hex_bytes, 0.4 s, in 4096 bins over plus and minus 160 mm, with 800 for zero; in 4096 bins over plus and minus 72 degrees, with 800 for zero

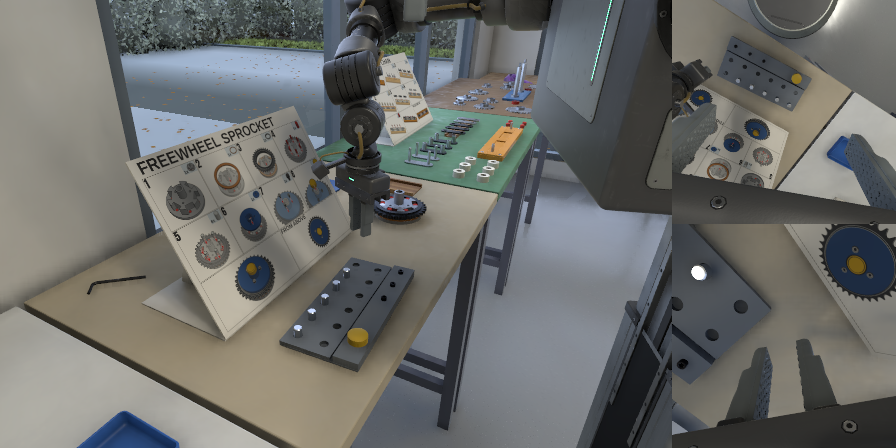R 48 411 795, 0 100 0, -58 0 82, 23. L 91 13 565, 0 100 0, -19 0 -98, 110. Base. Camera 1358, 0 45 89, 100 0 0

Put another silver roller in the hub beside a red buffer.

AFE5C483B800800800CB5800800800800800800000800800800
